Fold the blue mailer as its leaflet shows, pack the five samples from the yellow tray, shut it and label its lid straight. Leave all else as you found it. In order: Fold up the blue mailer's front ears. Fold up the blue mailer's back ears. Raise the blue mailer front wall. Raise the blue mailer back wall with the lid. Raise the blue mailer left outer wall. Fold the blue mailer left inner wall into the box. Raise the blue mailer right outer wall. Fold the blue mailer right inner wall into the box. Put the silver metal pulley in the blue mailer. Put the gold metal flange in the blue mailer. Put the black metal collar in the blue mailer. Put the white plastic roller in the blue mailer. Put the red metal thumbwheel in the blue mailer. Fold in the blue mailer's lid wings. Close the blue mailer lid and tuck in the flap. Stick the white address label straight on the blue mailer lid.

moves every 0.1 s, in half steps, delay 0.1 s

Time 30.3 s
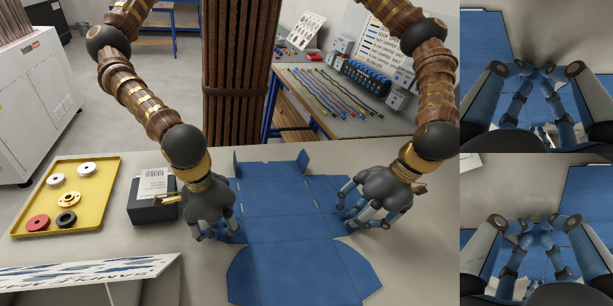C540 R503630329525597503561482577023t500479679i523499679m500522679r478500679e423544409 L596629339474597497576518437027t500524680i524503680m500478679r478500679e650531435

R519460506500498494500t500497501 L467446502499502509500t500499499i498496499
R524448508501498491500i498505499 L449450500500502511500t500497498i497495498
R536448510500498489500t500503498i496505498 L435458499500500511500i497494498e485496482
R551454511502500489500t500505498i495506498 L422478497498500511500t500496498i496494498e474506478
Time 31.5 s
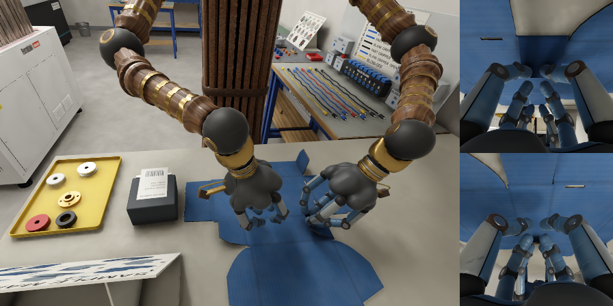C540 R533620332541591505556471577024t500478679i522500678m500522679r478500679e434545406 L565625336457590496571531437025t500522679i522497679m500478679r478500679e641536431

R517536504500500494500 L498506501i500502499
R505518502
L497500503t500503501i501502500
hold
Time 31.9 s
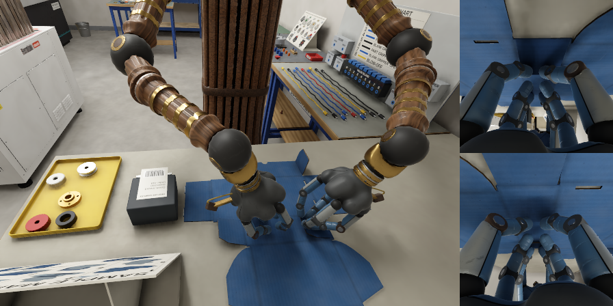C540 R538628333545589506555468577025t500478679i522500679m500522679r478500679e438549407 L564628336455589495570532437023t500520678i521499679m500478679r478500679e639538431

hold
R495486504498500501500 L501488504499500498500t500500501i498500500m500503500r502500500
R491468505499500503500 L505474507500500496500t500497501i496500500m500506500r504500500
R486444508498500507500 L510450509502498493500t500496500r504500500
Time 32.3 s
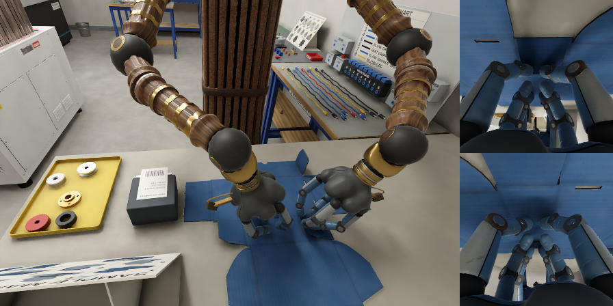C540 R538627333544589505555468577025t500478679i522500679m500522679r478500679e437549408 L564627336456589495570531436024t500522679i522500679m500478679r478500679e640538431

R484428515500500511500 L513432517501500491500t500495500i495500500m500506499r505500500e525458493
R487434522499500515500 L515430529500500489500t500495500i495500500m500506499r505500500e533454496
R497452531498500518500 L517440545501500487500t500495500i495500500m500506500r505500500
R511478541499500520500e509474479 L514456565503502486500t500495500i495500500m500505500r505500500
